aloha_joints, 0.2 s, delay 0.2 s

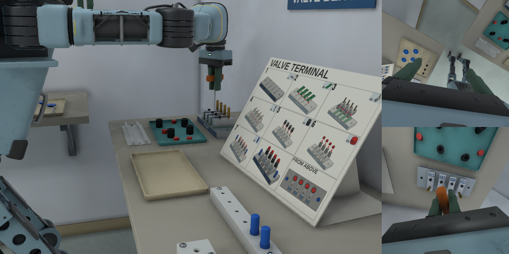R joints 111 18 -86 61 -93 92 32, 624 -138 149, 0 0 -100, -18 98 0, 15. L joints 10 127 45 121 -45 92 -129, 330 279 391, 0 0 -100, 0 -100 0, 110. Torso joints 442. Base. Camera -84 -1206 381, 48 83 -28, 87 -50 -1
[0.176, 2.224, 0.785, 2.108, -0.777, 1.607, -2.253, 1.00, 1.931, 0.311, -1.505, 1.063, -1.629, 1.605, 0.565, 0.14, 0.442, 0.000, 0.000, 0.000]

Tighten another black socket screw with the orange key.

[0.174, 2.224, 0.785, 2.109, -0.778, 1.605, -2.253, 1.00, 1.944, 0.340, -1.533, 1.089, -1.599, 1.592, -0.366, 0.00, 0.442, 0.000, 0.000, 0.000]
